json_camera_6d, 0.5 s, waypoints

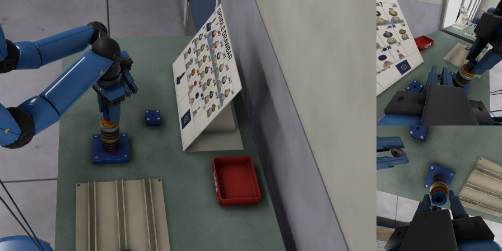R -228 -36 1628, -6 70 71, 61 59 -53, 47. L -175 -108 1708, 52 81 -27, -82 37 -44, 14. Base. Camera 2175, 6 -70 -71
{"right": {"position": [-0.228, -0.036, 1.628], "rotation": [0.789, -0.403, 0.463, 0.611, 0.592, -0.526], "gripper": 0.047}, "left": {"position": [-0.175, -0.108, 1.708], "rotation": [0.255, -0.448, -0.857, -0.817, 0.374, -0.438], "gripper": 0.014}, "base": [0.000, 0.000, 0.000]}

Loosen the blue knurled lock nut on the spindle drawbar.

{"right": {"position": [-0.228, -0.036, 1.628], "rotation": [0.923, 0.311, -0.227, -0.381, 0.647, -0.661], "gripper": 0.047}, "left": {"position": [-0.175, -0.108, 1.708], "rotation": [0.254, -0.448, -0.857, -0.817, 0.374, -0.438], "gripper": 0.000}, "base": [0.000, 0.000, 0.000]}
